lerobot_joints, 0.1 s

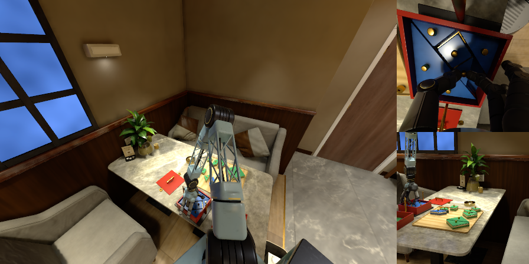R joints 39 57 22 129 -102 19 -38, 485 -140 75, 0 0 -100, -41 91 0, 8, tips 0 -14 175, 30 94 176, 0 17 178, -30 105 172. Torso joints 660. Base. Camera 11 150 1082, 67 -50 -55, -60 -80 0
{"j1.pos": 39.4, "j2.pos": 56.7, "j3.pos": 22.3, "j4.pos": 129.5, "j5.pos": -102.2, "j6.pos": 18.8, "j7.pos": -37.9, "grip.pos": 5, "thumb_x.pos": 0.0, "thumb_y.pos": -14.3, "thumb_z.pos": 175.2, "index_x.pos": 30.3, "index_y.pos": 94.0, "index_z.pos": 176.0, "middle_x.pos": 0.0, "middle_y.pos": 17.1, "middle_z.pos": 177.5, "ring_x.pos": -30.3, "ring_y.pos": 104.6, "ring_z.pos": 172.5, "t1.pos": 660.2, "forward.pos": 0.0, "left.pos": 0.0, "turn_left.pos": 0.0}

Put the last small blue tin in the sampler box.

{"j1.pos": 39.4, "j2.pos": 56.7, "j3.pos": 22.2, "j4.pos": 129.5, "j5.pos": -102.1, "j6.pos": 18.8, "j7.pos": -38.0, "grip.pos": 0, "thumb_x.pos": 0.0, "thumb_y.pos": -12.8, "thumb_z.pos": 174.2, "index_x.pos": 30.3, "index_y.pos": 94.0, "index_z.pos": 175.9, "middle_x.pos": 0.0, "middle_y.pos": 13.1, "middle_z.pos": 176.6, "ring_x.pos": -30.3, "ring_y.pos": 106.1, "ring_z.pos": 171.9, "t1.pos": 660.0, "forward.pos": 0.0, "left.pos": 0.0, "turn_left.pos": 0.0}
